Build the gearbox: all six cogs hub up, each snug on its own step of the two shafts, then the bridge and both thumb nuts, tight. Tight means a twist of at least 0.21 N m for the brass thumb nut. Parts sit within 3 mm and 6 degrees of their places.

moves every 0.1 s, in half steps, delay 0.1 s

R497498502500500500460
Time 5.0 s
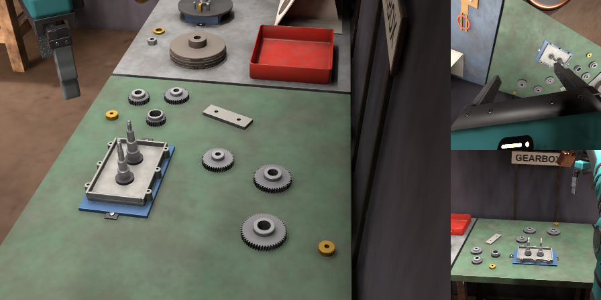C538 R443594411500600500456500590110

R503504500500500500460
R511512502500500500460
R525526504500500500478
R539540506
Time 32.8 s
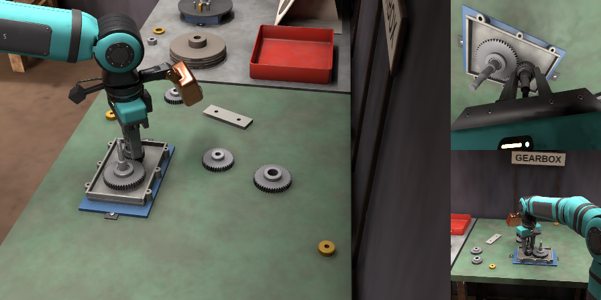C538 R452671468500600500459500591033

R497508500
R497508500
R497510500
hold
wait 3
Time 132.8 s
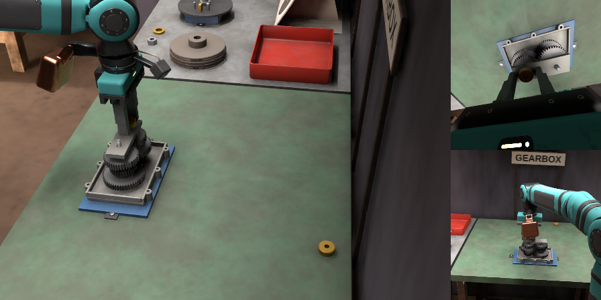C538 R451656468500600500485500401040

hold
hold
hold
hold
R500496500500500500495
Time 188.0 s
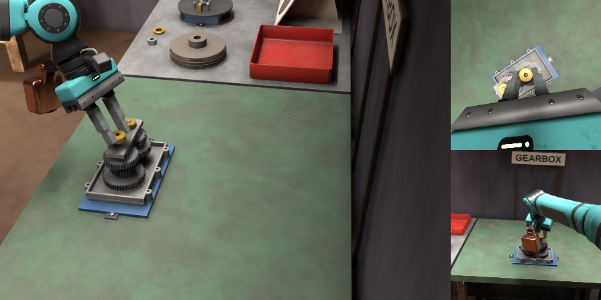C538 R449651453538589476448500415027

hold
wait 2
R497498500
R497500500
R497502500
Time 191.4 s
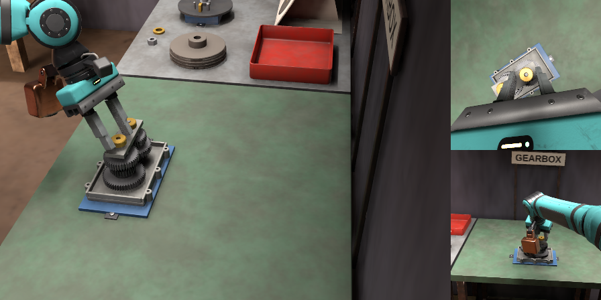C538 R449653453538590477448500414040

R497500500509484516500
R497500500511480522500
R498500501513474525500
R497500502514472529500
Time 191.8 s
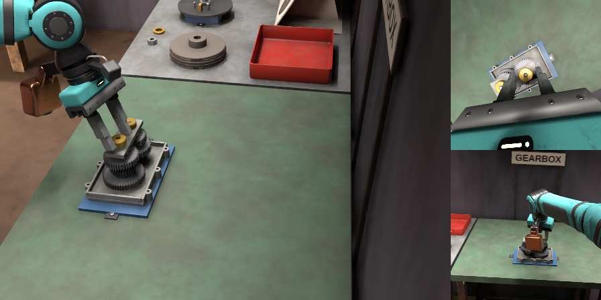C538 R449654453531594484457499410040

R497500502512470531500
R496502501511470532500
R497502500509472530500
R497502500508474529500
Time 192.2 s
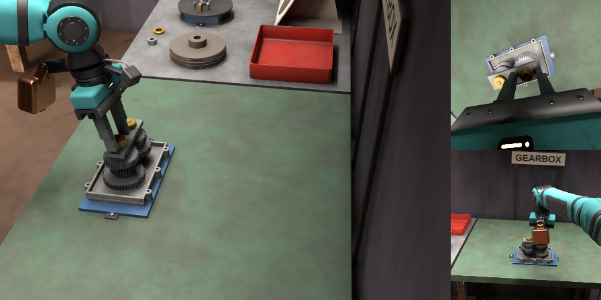C538 R449654453516599495472500404040

R497500500506478525500
R498500501504482522500
R498498501502486516500
hold
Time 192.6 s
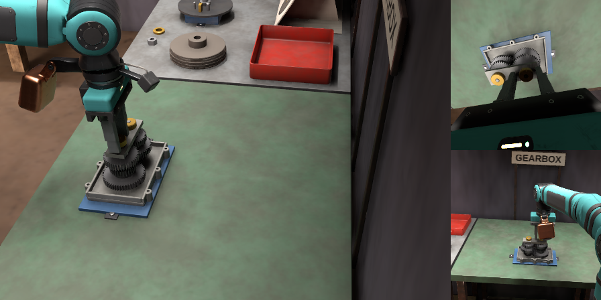C538 R449654453503600500484500401040

hold
hold
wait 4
R497498500500500500460
hold
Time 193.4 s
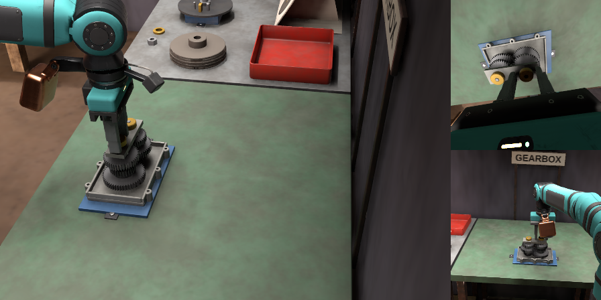C538 R449654453500600500487500401040

hold
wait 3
R498500501
R498502501500504500500
R498502501500522500500
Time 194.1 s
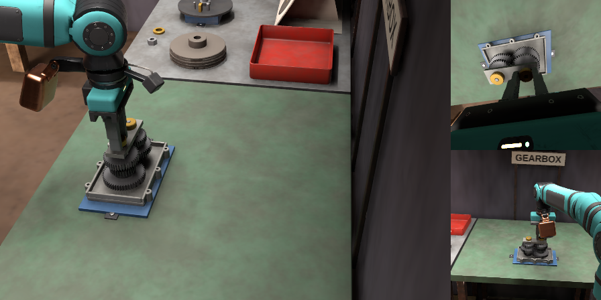C538 R449654453500600500487500401026

R498502501500546500500
R498502501502580499500
R498502501502608499500
R498502501502626499500
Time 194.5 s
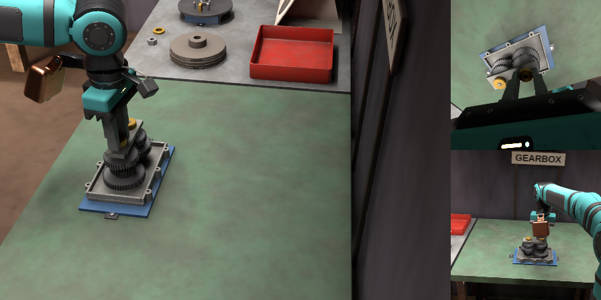C538 R449654453500600500460500408026

R498502501500634500500
R498502501500638500500
R498502501502638499500
R500502503502640499500
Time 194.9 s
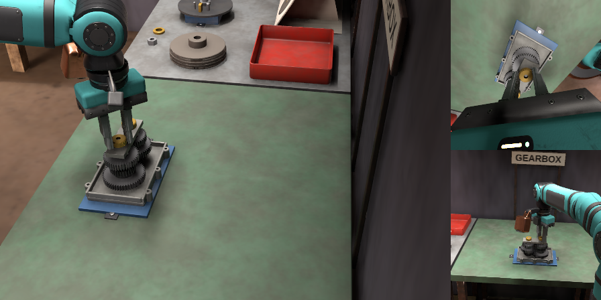C538 R449655453500600500409499459026

R500502503502638499500
R500502503499638498500
R500502503499638498500
R500502503499640498500
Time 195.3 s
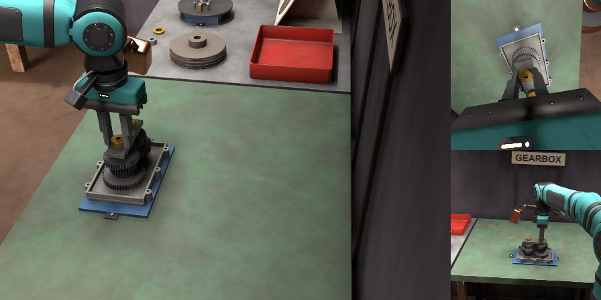C538 R449655453499600500406500535026

R501502502500640497500
R501502502500638497500
R501502502500638497500
R501502502500638497500
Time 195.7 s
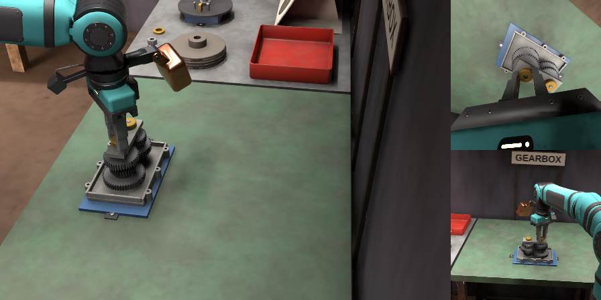C538 R449655453499600500457500590026

R501502502499640498500
R501502502499638498500
R501502502499638498500
R500502500499638498500
